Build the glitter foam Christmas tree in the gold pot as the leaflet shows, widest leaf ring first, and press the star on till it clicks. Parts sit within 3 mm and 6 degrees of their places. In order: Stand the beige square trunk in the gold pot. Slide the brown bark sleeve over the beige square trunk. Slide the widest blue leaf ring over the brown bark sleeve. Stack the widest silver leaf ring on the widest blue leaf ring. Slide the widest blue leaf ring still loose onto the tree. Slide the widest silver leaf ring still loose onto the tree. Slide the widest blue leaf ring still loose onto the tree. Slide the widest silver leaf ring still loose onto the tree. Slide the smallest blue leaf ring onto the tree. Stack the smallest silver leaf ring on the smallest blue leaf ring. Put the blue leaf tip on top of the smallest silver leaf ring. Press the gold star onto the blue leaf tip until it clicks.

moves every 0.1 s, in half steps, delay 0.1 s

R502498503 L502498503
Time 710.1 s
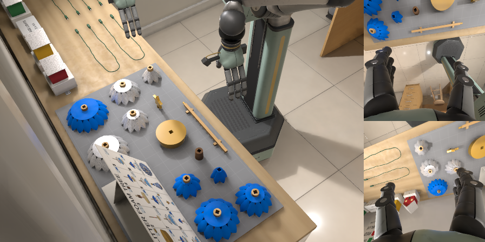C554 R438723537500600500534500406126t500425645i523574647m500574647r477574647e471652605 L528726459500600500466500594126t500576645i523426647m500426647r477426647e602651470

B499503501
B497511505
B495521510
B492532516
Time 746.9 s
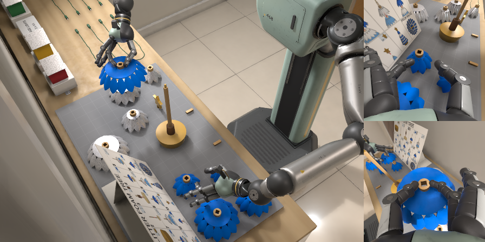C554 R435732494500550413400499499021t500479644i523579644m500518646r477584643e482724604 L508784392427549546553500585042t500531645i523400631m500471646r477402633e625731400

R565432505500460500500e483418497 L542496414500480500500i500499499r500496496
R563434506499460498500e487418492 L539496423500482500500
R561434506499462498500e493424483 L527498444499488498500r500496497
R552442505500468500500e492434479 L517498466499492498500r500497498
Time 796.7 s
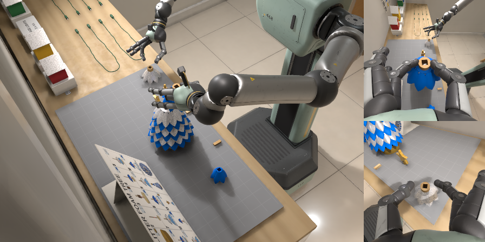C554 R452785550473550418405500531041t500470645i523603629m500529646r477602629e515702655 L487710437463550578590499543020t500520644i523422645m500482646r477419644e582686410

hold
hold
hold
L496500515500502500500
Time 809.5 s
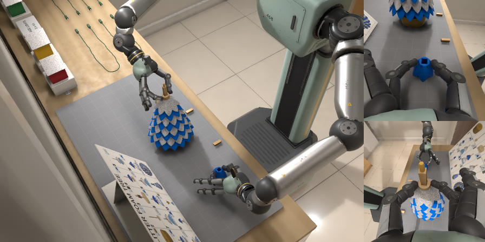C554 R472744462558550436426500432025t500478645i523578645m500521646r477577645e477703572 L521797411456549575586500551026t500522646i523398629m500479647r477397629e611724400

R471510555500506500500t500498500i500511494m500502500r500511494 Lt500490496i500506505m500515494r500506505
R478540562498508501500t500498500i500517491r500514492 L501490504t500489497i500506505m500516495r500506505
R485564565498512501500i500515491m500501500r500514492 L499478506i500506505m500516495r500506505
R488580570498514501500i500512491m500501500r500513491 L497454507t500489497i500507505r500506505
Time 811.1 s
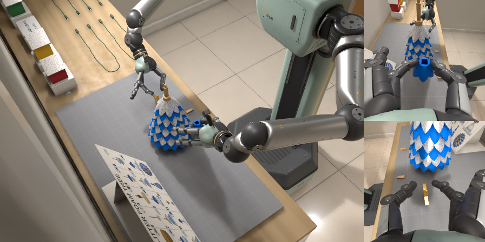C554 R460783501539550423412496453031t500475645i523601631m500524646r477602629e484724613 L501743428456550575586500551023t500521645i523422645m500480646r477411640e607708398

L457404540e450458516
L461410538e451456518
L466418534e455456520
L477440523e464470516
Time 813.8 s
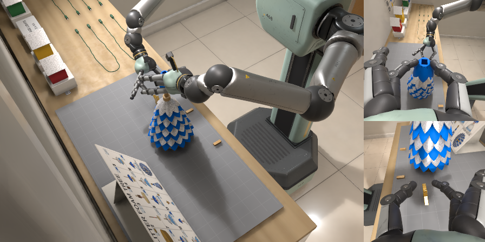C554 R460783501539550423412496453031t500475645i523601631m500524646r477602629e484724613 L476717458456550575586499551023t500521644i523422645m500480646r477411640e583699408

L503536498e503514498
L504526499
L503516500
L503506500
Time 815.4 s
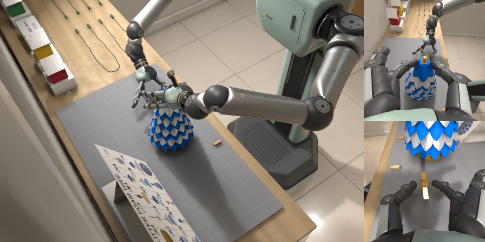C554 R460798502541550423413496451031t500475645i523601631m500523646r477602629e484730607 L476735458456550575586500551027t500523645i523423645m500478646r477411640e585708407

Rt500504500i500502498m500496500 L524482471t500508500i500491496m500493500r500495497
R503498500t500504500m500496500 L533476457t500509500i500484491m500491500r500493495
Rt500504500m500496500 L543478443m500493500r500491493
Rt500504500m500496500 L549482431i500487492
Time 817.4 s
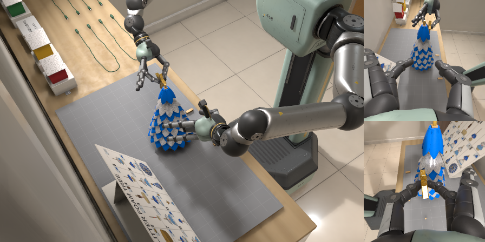C554 R469747484540550424413496451006t500487644i523585643m500511645r477589640e480714606 L499729422456549575586500551046t500532645i523399631m500469646r477398629e602698400

R529402455r500495503e488462455
R529408455r500495503
R528422456
R526444457
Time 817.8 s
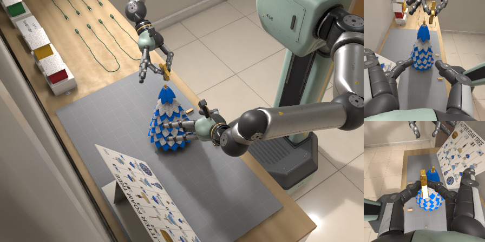C554 R474726474540550424413496451006t500487644i523586642m500511645r477584643e478706597 L499729422456549575586500551046t500532645i523399631m500469646r477398629e602698400

R526464457
R524482461
R518492470
R512494482
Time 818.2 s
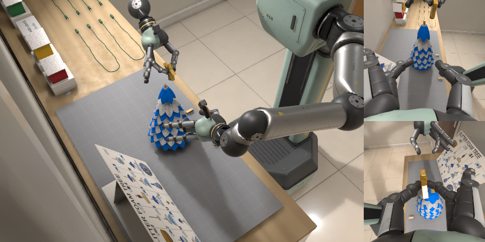C554 R480717464541550424413496451006t500487644i523586642m500511645r477582644e476702588 L499729422456549575586500551046t500532645i523399631m500469646r477398629e602698400

R507496493
hold
hold
R501498502
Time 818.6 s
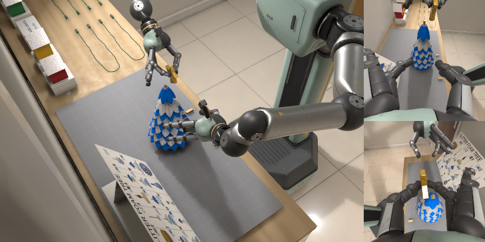C554 R481717461540550424413496451006t500487644i523586642m500511645r477582644e476702586 L499729422456549575586500551046t500532645i523399631m500469646r477398629e602698400

hold
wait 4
R502500503 L501496504
R501500504
hold
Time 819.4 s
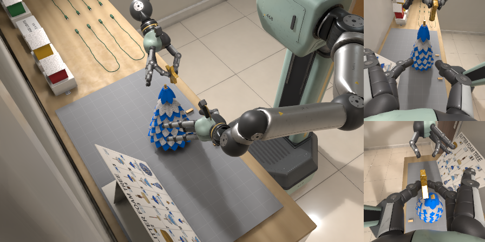C554 R481717461540550424413496451006t500487644i523586642m500511645r477582644e476702586 L499729422456549575586500551046t500532645i523399631m500469646r477398629e602698400

R502498503
hold
R500498503
R485498503
R471498501
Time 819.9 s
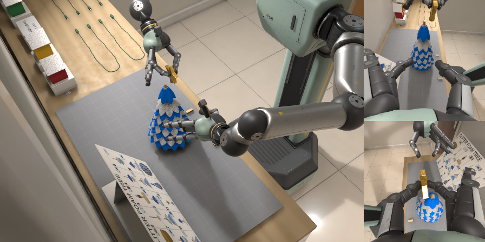C554 R479717461540550424413496451006t500487644i523586642m500511645r477582644e476702585 L499729422456549575586500551046t500532645i523399631m500469646r477398629e602698400

R470500499
R476502500
R487504502
R497504502
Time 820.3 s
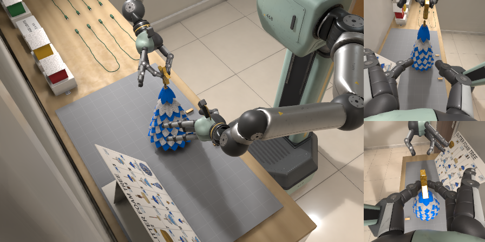C554 R474717461541550424413496451006t500487644i523586642m500511645r477582644e476701584 L499729422456549575586500551046t500532645i523399631m500469646r477398629e602698400

R503506500
R503506500
R504508502
R502508503
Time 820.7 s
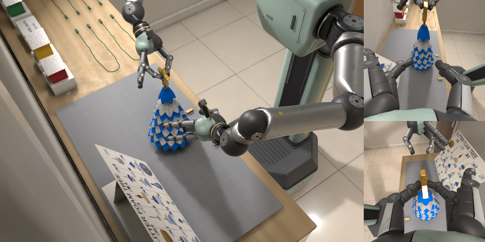C554 R474719461541550424413496451006t500487644i523586642m500511645r477582644e476702584 L499729422456549575586500551046t500532645i523399631m500469646r477398629e602698400

hold
hold
hold
R501500502t500520490m500470483
R501502502t500522489m500468481
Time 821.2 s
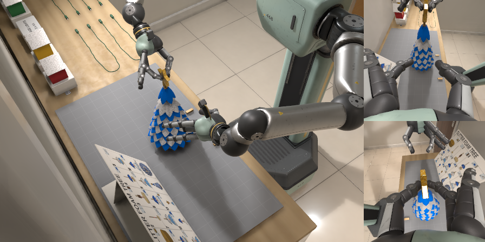C554 R474720461540550424413496451006t500487644i523587642m500511645r477582644e476702584 L499729422456549575586500551046t500532645i523399631m500469646r477398629e602698400

R501508502t500522488m500467480
R503510500e498502497
R504512502
R502510503
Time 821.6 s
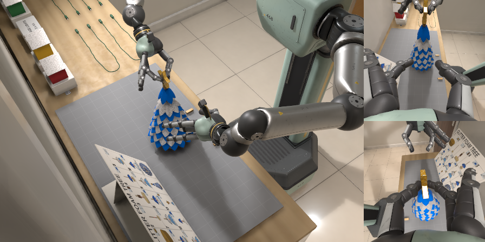C554 R474722460540550424413496451005t500487644i523587642m500510645r477582644e476703584 L499729422456549575586500551046t500532645i523399631m500469646r477398629e602698400

R501508502
R501506502
hold
hold
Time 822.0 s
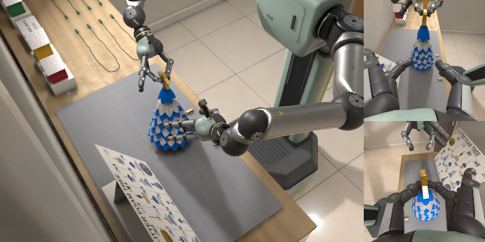C554 R474723461540550423413496451005t500488643i523587642m500511645r477582644e476704584 L499729422456549575586500551046t500532645i523399631m500469646r477398629e602698400

R501498502500500500500
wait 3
R504500502t500513494i500501499m500479490
R504502502t500502499i500501500m500496499
R503504500t500499500m500501500
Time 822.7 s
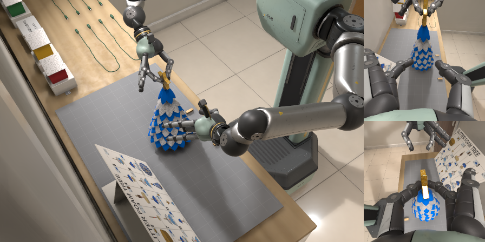C554 R474723460540550423413496451007t500487644i523586642m500511646r477582644e476704585 L499729422456549575586500551046t500532645i523399631m500469646r477398629e602698400

R501504502i500501499
Rt500499500
Rm500500499
Rt500496500m500503500
Rt500490500i500507496m500509500r500509494
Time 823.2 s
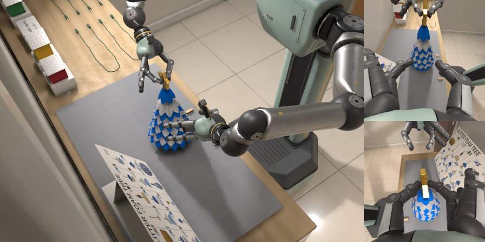C554 R474724460540550423413496451010t500485644i523586641m500513646r477582644e476704584 L499729422456549575586500551046t500532645i523399631m500469646r477398629e602698400

Rt500486501i500512492m500513501r500512493
Rt500488501i500511492m500512501r500513492
Ri500508493r500511492
Ri500506495r500506495
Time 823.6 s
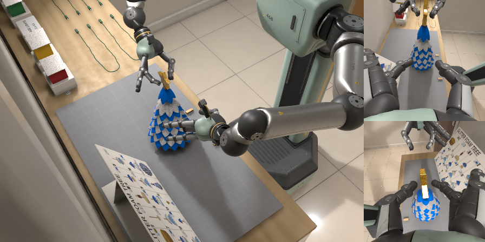C554 R474724460540550423413496451035t500473645i523597634m500526647r477594636e476704584 L499729422456549575586500551046t500532645i523399631m500469646r477398629e602698400

Rr500505495
Ri500503497r500504496
Ri500501499
Ri500501499r500503498
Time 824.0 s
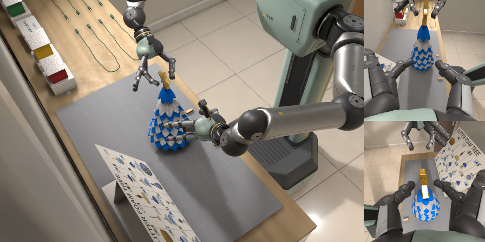C554 R474724460540550423413496451039t500471645i523602630m500528647r477600631e476704584 L499729422456549575586500551046t500532645i523399631m500469646r477398629e602698400

R501496504i500503497
R499494508
R493494517
R484494533
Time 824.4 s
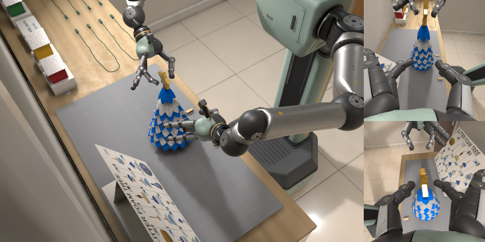C554 R474723461540550423413496451040t500471645i523601631m500528647r477603629e476704585 L499729422456549575586500551046t500532645i523399631m500469646r477398629e602698400

R476492549
R468490562
R461490572
R456486583
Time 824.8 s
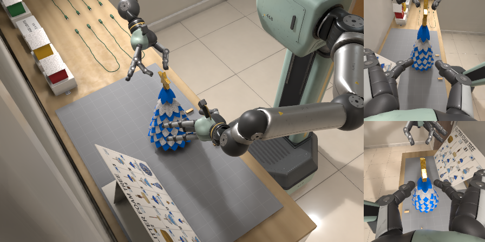C554 R466722474540550423413496451040t500471645i523600631m500528647r477603629e477703594 L499729422456549575586500551046t500532645i523399631m500469646r477398629e602698400

R451484589e509476543
R451488589e509472537
R455490578e509474526
R469494556
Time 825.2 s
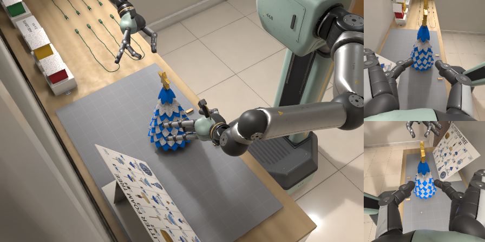C554 R456719493540550423413496451040t500471645i523600631m500528647r477603629e479698604 L499729423456549575586500551046t500532645i523399631m500469646r477398629e602697400

R481496536
R493496515
hold
hold
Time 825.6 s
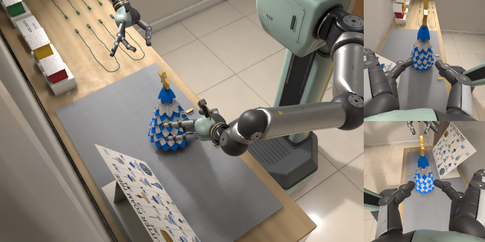C554 R453719498540550423413496451040t500471645i523600631m500528647r477603629e480697606 L499729422456550575586500551046t500532645i523399631m500469646r477398629e602698400

hold
hold
hold
hold
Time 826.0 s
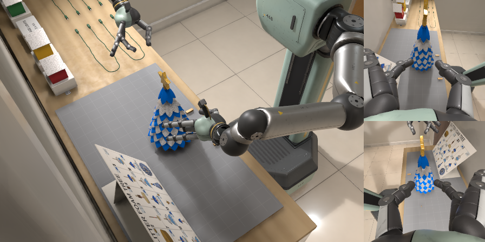C554 R453719498540550423413496451040t500471645i523600631m500528647r477603629e480697605 L499729422456550575586500551046t500532645i523399631m500469646r477398629e602698400

hold
hold
hold
hold
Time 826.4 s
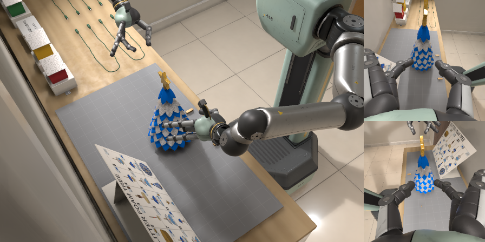C554 R453719498540550423413496451040t500471645i523600631m500528647r477603629e480697605 L499729422456550575586500551046t500532645i523399631m500469646r477398629e602698400

done
